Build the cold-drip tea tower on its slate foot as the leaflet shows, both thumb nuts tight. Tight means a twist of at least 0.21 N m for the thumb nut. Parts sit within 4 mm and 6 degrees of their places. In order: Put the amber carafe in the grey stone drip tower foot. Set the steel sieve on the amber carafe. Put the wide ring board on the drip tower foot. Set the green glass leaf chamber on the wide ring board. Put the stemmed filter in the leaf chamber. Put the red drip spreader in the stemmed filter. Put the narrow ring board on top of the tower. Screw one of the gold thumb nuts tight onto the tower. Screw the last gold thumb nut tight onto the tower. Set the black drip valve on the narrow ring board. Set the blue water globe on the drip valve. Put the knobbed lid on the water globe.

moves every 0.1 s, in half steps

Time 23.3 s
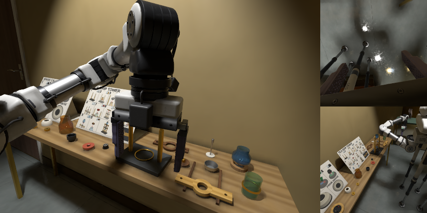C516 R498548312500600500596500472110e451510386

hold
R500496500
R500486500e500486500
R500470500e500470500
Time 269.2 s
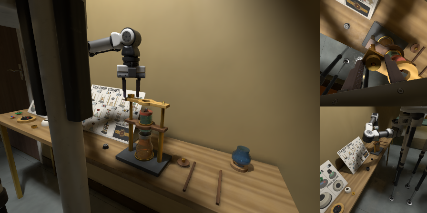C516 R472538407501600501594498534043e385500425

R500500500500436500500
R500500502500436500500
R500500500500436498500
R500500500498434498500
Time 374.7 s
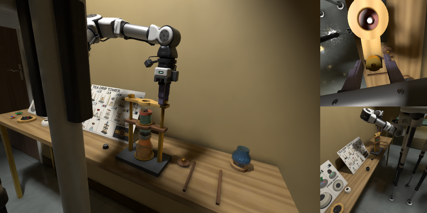C516 R506538390498600500532501595043e427467429

R500500500
hold
hold
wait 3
R500500500500500500493
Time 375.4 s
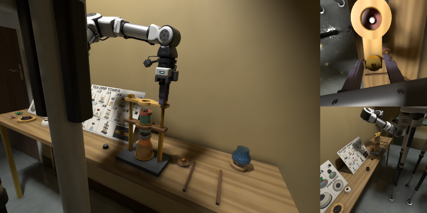C516 R506538390498600500529501596043e427466429

hold
hold
R500500500500500500493
hold
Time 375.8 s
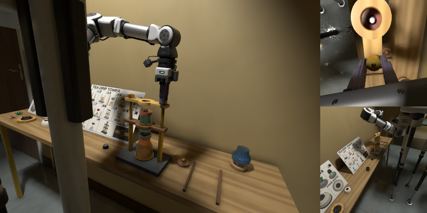C516 R506538390498600500529501596029e427467429

R500500500500500500493
hold
hold
hold
R500500500500500500493
R500500500500500500504
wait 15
R500500500500518500500
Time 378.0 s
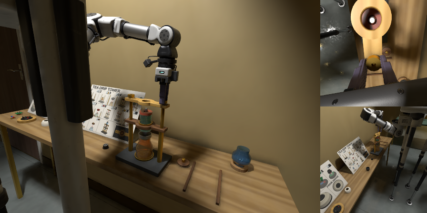C516 R506538390498600500529501596028e427466429

R500500500500550500500
R500500500500574500500
R500500500500584500500
R500500500498584500500
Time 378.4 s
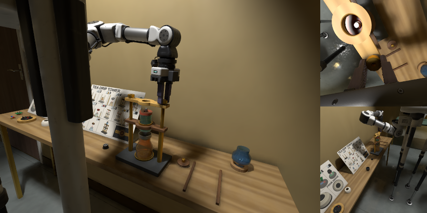C516 R507538390498600501568500574028e428473432

R500500500498584500500
R500500500500584500500
R500500500500584500500
R500500500500584500500
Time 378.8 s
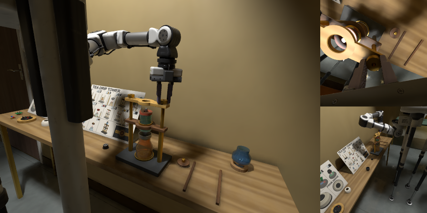C516 R507538390499600502599501515028e430481436

R500500500500584500500
R500500500500582500500
R500500500500582500500
R500500500498584500500
